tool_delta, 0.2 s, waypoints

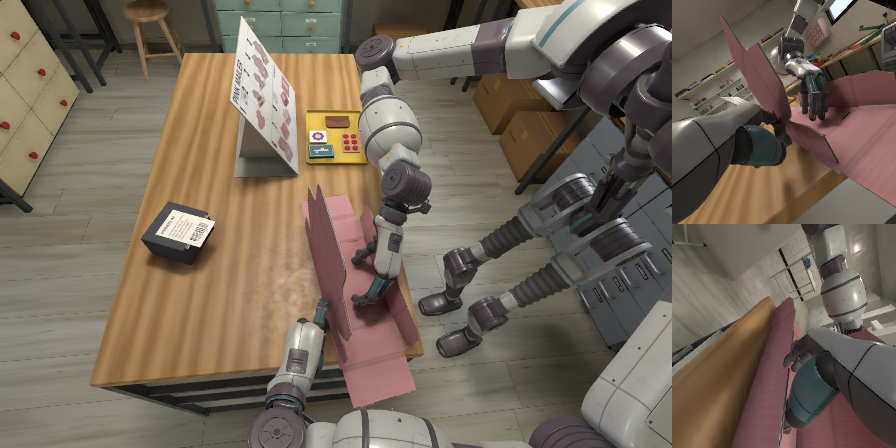R 104 730 340, -50 86 -8, 9 -4 -100, 82, tips 21 7 153, 30 109 155, 6 109 154. L -10 725 196, 5 90 44, -9 44 -89, 0, tips 44 -96 117, 39 -135 150, 8 -50 80. Base. Camera 1574, 5 83 56, 100 -6 0

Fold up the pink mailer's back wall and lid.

R502498506499501501502t507499500i500501499m500500500 L512493498491497495500t501500500i502496498m500500500 B500500500
